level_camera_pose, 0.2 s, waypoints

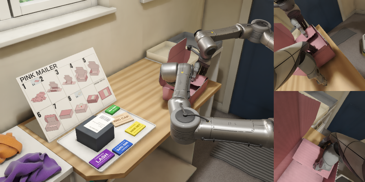R 323 733 1337, -33 94 -12, 48 27 83, 60, tips 12 13 134, 25 89 135, 6 89 135, -11 89 131. L 209 771 1162, -7 100 -1, -58 -5 -81, 100, tips 9 7 134, 25 -109 135, 6 -110 135, -11 -109 132. Base. Camera 1591, 0 52 85, 100 0 0
R581683584467594488548527583060t500500500i500500500m500500500r500500500 L552693541493600499442495419100t500500500i500500500m500500500r500500500 B500500500

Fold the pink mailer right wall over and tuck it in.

R581685585467594487548528583059t500501500 L552695540491600495441491419100m501499502
